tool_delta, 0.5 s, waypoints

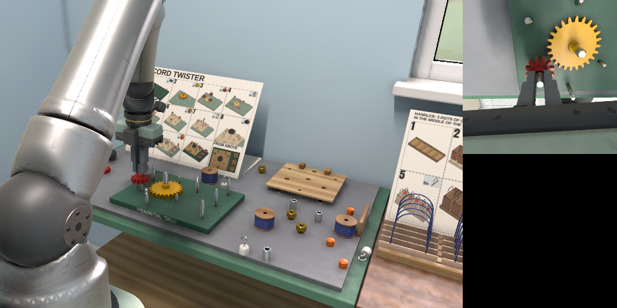R -214 440 965, -1 100 0, 92 1 -39, 11. Base. Camera 539, 2 38 93, 100 -5 0

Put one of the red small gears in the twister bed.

R501502506499500499490 B500500500
